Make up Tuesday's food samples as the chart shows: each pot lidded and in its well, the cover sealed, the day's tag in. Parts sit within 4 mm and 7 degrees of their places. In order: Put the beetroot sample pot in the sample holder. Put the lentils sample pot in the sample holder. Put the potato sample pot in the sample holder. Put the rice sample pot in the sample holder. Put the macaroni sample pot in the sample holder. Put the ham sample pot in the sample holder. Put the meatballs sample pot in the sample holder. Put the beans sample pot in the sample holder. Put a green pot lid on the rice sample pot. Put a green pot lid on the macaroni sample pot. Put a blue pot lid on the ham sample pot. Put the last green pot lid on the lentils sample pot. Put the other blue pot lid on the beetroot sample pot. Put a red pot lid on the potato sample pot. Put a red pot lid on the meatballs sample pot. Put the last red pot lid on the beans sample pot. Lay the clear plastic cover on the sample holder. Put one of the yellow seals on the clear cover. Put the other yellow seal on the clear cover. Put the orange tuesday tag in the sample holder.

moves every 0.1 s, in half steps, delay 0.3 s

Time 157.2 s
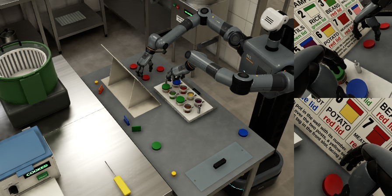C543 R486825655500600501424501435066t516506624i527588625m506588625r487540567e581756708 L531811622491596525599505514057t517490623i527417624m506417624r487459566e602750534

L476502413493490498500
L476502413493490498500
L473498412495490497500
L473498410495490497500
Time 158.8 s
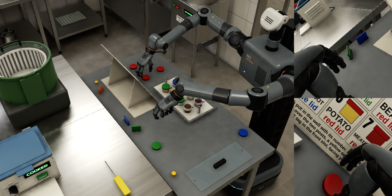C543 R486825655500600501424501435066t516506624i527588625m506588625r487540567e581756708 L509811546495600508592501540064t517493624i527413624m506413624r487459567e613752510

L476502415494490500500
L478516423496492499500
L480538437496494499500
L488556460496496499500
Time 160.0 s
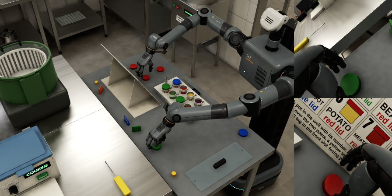C543 R486825655500600501424501435066t516506624i527588625m506588625r487540567e581756708 L500829513499600500586501551064t517493624i527413624m506413624r487459567e609764514

L500502500
hold
hold
Lt500499500i500501500
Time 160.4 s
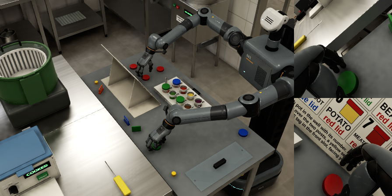C543 R486825655500600501424501435066t516506624i527588625m506588625r487540567e581756708 L500832513498600500586502551064t517493624i527413624m506413624r487459567e609766515

L500500500t500497500i500502500m500501500
L498504501t500492500i500504500m500503500r500500499
L498506501t500498500i500503500r500501500
L500506500t500495500i500504500m500503500r500500499
L500504500t500502500i500501500m500501500r500500501
L502504499
L502506499i500499500
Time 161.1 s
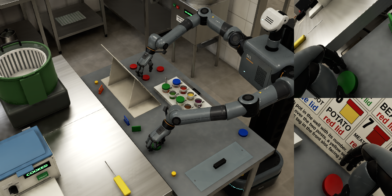C543 R486825655500600501424501435066t516506624i527588625m506588625r487540567e581756708 L499833513498600500586502551056t517488624i527416624m506415624r487460566e608767516

hold
L500500500t499502500
Lt499503500
hold
Lt500501500
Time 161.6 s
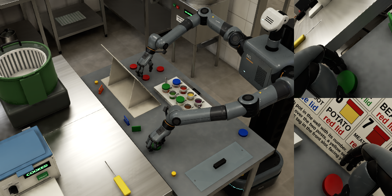C543 R486825655500600501424501435066t516506624i527588625m506588625r487540567e581756708 L499834513498600500586502551055t517489623i527417624m506416624r487460567e608767516

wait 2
Lt500495500i500505500m500505500
hold
Lt500495500i500505500m500505500
Lt500495500i500504500m500505500
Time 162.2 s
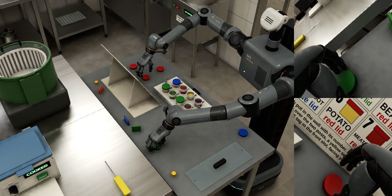C543 R486825655500600501424501435066t516506624i527588625m506588625r487540567e581756708 L499834513498600500586502551058t517491623i527417624m506416624r487460567e608767516

Lt500496500
Lt500496500
Lt501490499i500504500m500504499r500500498
Lt502479497i499509499m500509498r500500497
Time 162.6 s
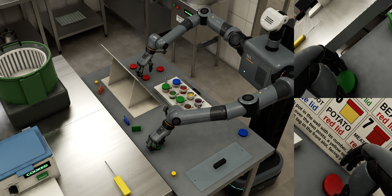C543 R486825655500600501424501435066t516506624i527588625m506588625r487540567e581756708 L499834513498600500586502551048t517486624i526422624m506422624r487460567e608767516

Lt502473495i499513498m500512497
Lt502478495i499511498m500510497r500500497
Lt501480496i499512498m500511497r500500497
Lt501484497i499510499m500509498r500500497
Lt501486498i499508499m500507499r500500497
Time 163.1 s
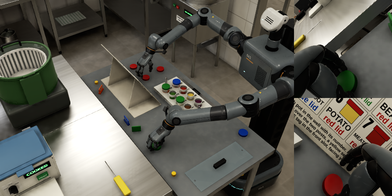C543 R486825655500600501424501435066t516506624i527588625m506588625r487540567e581756708 L499834513498600500586502551043t517483624i526424625m506424624r487460564e608767516

Lt501488499i499507499r500500497
Lt501490499i500506499m500506499
Lt501491499m500505499r500499497
Lt501491499i500505499
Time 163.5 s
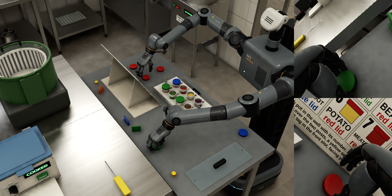C543 R486825655500600501424501435066t516506624i527588625m506588625r487540567e581756708 L499834513498600500586502551043t516484623i526424625m506424625r487459561e608767516

L502490499t501492499m500504499
L500472500r500499499
L500450500i500504500
L501432502t501490499i500505500
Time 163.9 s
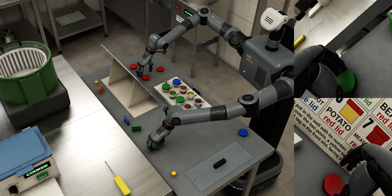C543 R486825655500600501424501435066t516506624i527588625m506588625r487540567e581756708 L499833513498600500586502551044t516485624i526424625m506424625r487459558e608767516

L506424507500498500500t501489499m500505499
L513422517
L524436531502492499500
L540462550502484499500t501490499m500504499
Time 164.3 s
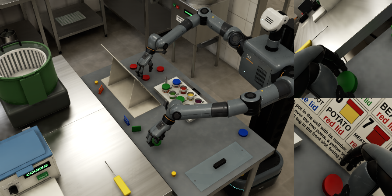C543 R486825655500600501424501435066t516506624i527588625m506588625r487540567e581756708 L499822513498600499586502551044t516485624i526424625m506424625r487458557e609762514

L551488561500482500500t501491499
L552498565499482498500i500505499
L552502567499480498500t501492499
L552502567499480498500i500504499
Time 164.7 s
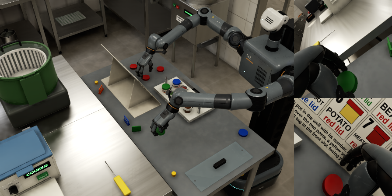C543 R486825655500600501424501435066t516506624i527588625m506588625r487540567e581756708 L506811521498600500582502558044t516485624i526424625m506424625r487458557e612753511

L552502567499482498500t502491499
L552500567501482498500t502490499i500505499
L553500569502480499500t501489499m500505499
L551500569500480500500t501488499i500506500
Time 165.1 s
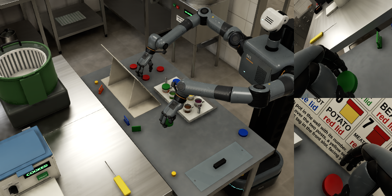C543 R486825655500600501424501435066t516506624i527588625m506588625r487540567e581756708 L517811535498600499573502569044t516485624i526424625m506424625r486458557e614747510

L551504571499482498500
L551504569499482498500
L551502569499482498500
L551500571501482498500t500491499i500505499m500504499
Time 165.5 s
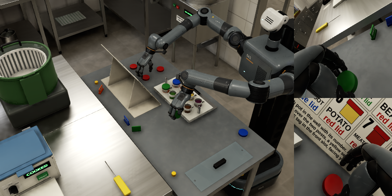C543 R486825655500600501424501435066t516506624i527588625m506588625r487540567e581756708 L528811550497600499562502578044t517484624i526424625m506424625r487458557e613743513

L548502566502482499500t500492499
L542504557500482500500t500493499i500504499m500503499
L532510543499486498500r500500501
L517518525t501492499
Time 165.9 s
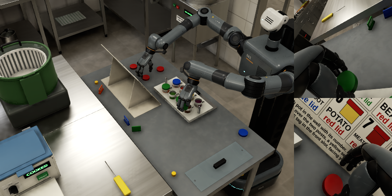C543 R486825655500600501424501435066t516506624i527588625m506588625r487540567e581756708 L539811565498600500551501586044t517485624i526424625m506424625r487458557e610741519

L509522510t501490499i500505499m500504499
L502518501t501488499i500506499m500505499r500500499
L500514500
L500510500
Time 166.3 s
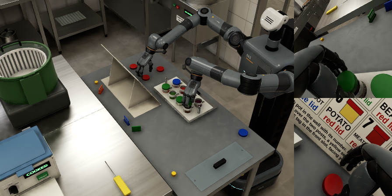C543 R486825655500600501424501435066t516506624i527588625m506588625r487540567e581756708 L545814572498600499544502590044t516485624i526424625m506424624r487458558e607742525

L500506500
Lt501489499r500499500
Lt501490499
hold
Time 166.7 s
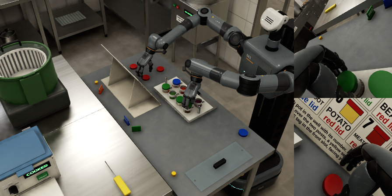C543 R486825655500600501424501435066t516506624i527588625m506588625r487540567e581756708 L545817573499600499544501590044t516484624i526424624m506424624r486458557e606743525

hold
L502504499i500505500m500504499
L502506499t501491499
L499506498
hold
L502502499
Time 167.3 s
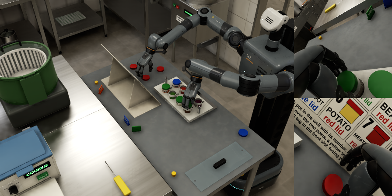C543 R486825655500600501424501435066t516506624i527588625m506588625r487540567e581756708 L545817573499600499544501590044t516485624i526424625m506424624r486457557e606744525

L502500499t501492499
Li500504499
Lt501493499m500503499r500501501
Lt501492499
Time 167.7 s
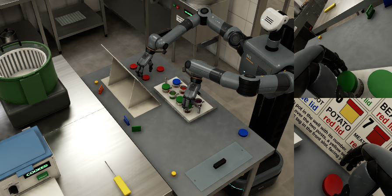C543 R486825655500600501424501435066t516506624i527588625m506588625r487540567e581756708 L545818572499600499544501590044t516485624i526424625m506424624r486457557e606744525

Lt501490499i500505499m500504499
Lt501487498i500506499m500505499
Li500507499m500506499r500499499
L501500502
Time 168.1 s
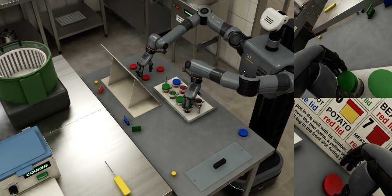C543 R486825655500600501424501435066t516506624i527588625m506588625r487540567e581756708 L545818572499600499544501590044t517485624i526424625m506424624r486458557e606744525

hold
L500502500
L500504500t502489499i500506499m500505499
L500506500
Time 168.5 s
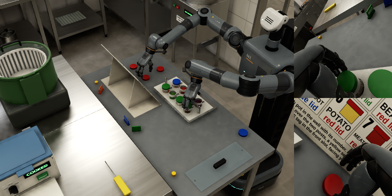C543 R486825655500600501424501435066t516506624i527588625m506588625r487540567e581756708 L545818572499600499544501590043t516484623i526424624m506424624r486457557e606744525

L500506500
L500506500t501489499
L500506500
L500508500
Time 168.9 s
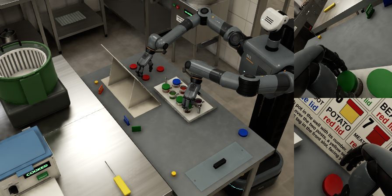C543 R486825655500600501424501435066t516506624i527588625m506588625r487540567e581756708 L545819572499600499544501590044t517485623i526424624m506425624r486457557e606744526

L500510500t501488499
L500512500
L502512499
L500498500
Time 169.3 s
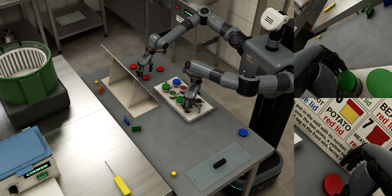C543 R486825655500600501424501435066t516506624i527588625m506588625r487540567e581756708 L545820572498600499544502590044t517485624i526425624m506425624r486457557e606745526

hold
L500500500
hold
hold
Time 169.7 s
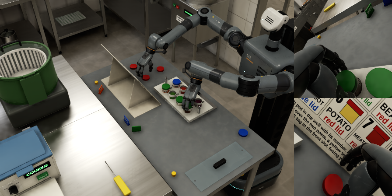C543 R486825655500600501424501435066t516506624i527588625m506588625r487540567e581756708 L545820573498600499544502590044t517485624i526425624m506425624r486457557e606745526

hold
L502500499502500501500t500489499i500505500
L503500497505500503500
L505500495509500504500t500490499m500504500
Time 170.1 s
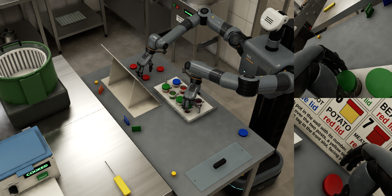C543 R486825655500600501424501435066t516506624i527588625m506588625r487540567e581756708 L545820573499600499544501590043t517485624i526424624m506425624r486457557e606745526

L503500495512500505500t501491499
L503500495509500504500t501492499i500505499m500503499
L501502498509500502500t501493499i500504499
L500504500507500502500t501494499r500501501
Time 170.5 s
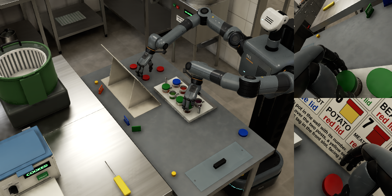C543 R486825655500600501424501435066t516506624i527588625m506588625r487540567e581756708 L546820572497600503544499590044t516484624i526424625m506425625r486457557e607745523

L499504498t501492499
L499504498t501489499i500505500m500504499
L502504499t501487499i500506500m500505499
L502504499r500500499
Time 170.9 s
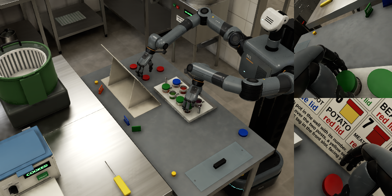C543 R486825655500600501424501435066t516506624i527588625m506588625r487540567e581756708 L546821572494599509544494589044t516485624i526424624m506425624r486457557e608746520

L500504500
L500506500t501490499m500504499r500499499
L500508500t501491499i500505499
Lt501492499i500504499m500503499
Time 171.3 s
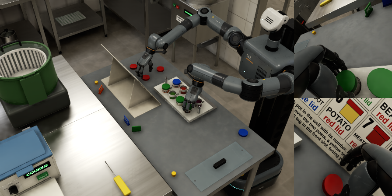C543 R486825655500600501424501435066t516506624i527588625m506588625r487540567e581756708 L546821572494599510544494589043t517484624i526424625m506425624r487458557e608746519

Lt501493499r500500501
hold
Lt501489499i500505500m500504500
Lt501487498i500506499
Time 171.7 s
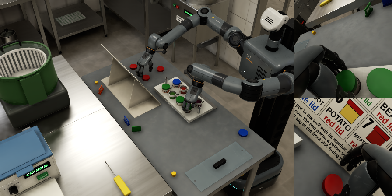C543 R486825655500600501424501435066t516506624i527588625m506588625r487540567e581756708 L545822572494599509544494590044t517485624i526424624m506425624r486457557e608746520

L500500500t501486498m500505499r500500499
hold
hold
hold
L500500500
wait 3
Lt501490499i500505499m500504499
Lt500497500i500502500m500501500
Lt500501500i500499500m500499500
Lt500501500m500499500
Lt500502500i500498500m500498500
Lt500502500i500497500m500497500
Lt500505500i501495500m500493500r500501502
Lt500504500r500501505
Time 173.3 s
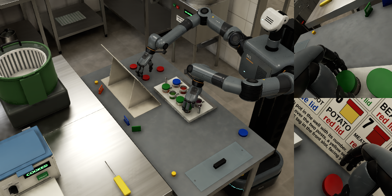C543 R486825655500600501424501435066t516506624i527588625m506588625r487540567e581756708 L545822572494599509544494589047t516487624i526423624m506423624r486457556e608746520

Lt500502500i500497500r500501505
Li500498500r500501505
L500496500r500501505
L502482499r500501505
L502464499
